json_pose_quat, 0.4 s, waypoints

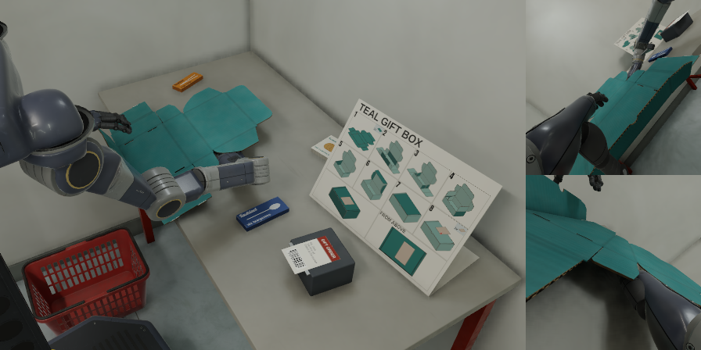R 556 45 765, 5 32 -94, 14 94 33, 28, tips 55 104 74, 26 141 100, 4 153 102, -17 145 97, -40 123 85. L 316 281 875, 44 -14 -88, -77 44 -46, 96, tips 15 29 114, 21 -125 112, 4 -124 114, -12 -124 110, -29 -119 90. Base. Camera -60 -914 1774, 47 59 -66, 78 -62 0
{"right": {"position": [0.556, 0.045, 0.765], "rotation": [0.011, 0.071, 0.984, 0.166], "gripper": 0.028, "thumb": [0.055, 0.104, 0.074], "index": [0.026, 0.141, 0.100], "middle": [0.004, 0.153, 0.102], "ring": [-0.017, 0.145, 0.097], "little": [-0.040, 0.123, 0.085]}, "left": {"position": [0.316, 0.281, 0.875], "rotation": [0.160, -0.496, 0.835, -0.180], "gripper": 0.096, "thumb": [0.015, 0.029, 0.114], "index": [0.021, -0.125, 0.112], "middle": [0.004, -0.124, 0.114], "ring": [-0.012, -0.124, 0.110], "little": [-0.029, -0.119, 0.090]}, "base": [0.000, 0.000, 0.000]}

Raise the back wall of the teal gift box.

{"right": {"index": [0.027, 0.143, 0.097], "ring": [-0.018, 0.145, 0.097]}, "left": {"position": [0.348, 0.293, 0.890], "rotation": [0.157, -0.426, 0.881, -0.135], "thumb": [0.015, 0.036, 0.107], "index": [0.021, -0.130, 0.107], "middle": [0.004, -0.131, 0.108], "ring": [-0.012, -0.131, 0.104], "little": [-0.030, -0.125, 0.084]}}
